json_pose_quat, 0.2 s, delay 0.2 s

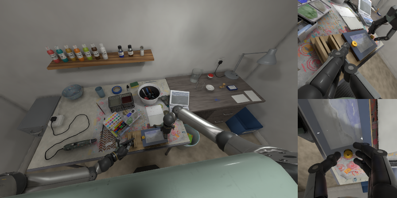R 414 -184 54, 1 1 -100, 99 -14 1, 35, tips 0 -25 145, 23 22 146, 0 28 147, -23 22 146. L 370 76 70, 55 -69 -47, -54 -73 43, 0, tips 0 -23 142, 23 -3 154, 0 -34 158, -23 -17 157. Base. Head -9 52. Camera 127 -11 888, 61 -9 -78, -15 -99 0
{"right": {"position": [0.414, -0.184, 0.054], "rotation": [0.000, -0.755, -0.655, -0.005], "gripper": 0.035, "thumb": [0.000, -0.025, 0.145], "index": [0.023, 0.022, 0.146], "middle": [0.000, 0.028, 0.147], "ring": [-0.023, 0.022, 0.146]}, "left": {"position": [0.370, 0.076, 0.070], "rotation": [0.332, 0.841, -0.165, 0.394], "gripper": 0.000, "thumb": [0.000, -0.023, 0.142], "index": [0.023, -0.003, 0.154], "middle": [0.000, -0.034, 0.158], "ring": [-0.023, -0.017, 0.157]}, "base": [0.000, 0.000, 0.000], "head": [-0.151, 0.899]}

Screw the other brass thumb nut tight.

{"right": {"position": [0.414, -0.182, 0.071], "rotation": [0.000, -0.705, -0.710, -0.005], "gripper": 0.039, "thumb": [0.000, -0.029, 0.145], "index": [0.023, 0.026, 0.147], "middle": [0.000, 0.027, 0.147], "ring": [-0.023, 0.027, 0.146]}, "left": {"position": [0.373, 0.078, 0.067], "rotation": [0.330, 0.840, -0.166, 0.396], "thumb": [0.000, -0.037, 0.132], "index": [0.023, -0.009, 0.156], "middle": [0.000, -0.016, 0.157], "ring": [-0.020, -0.031, 0.156]}, "head": [-0.153, 0.899]}
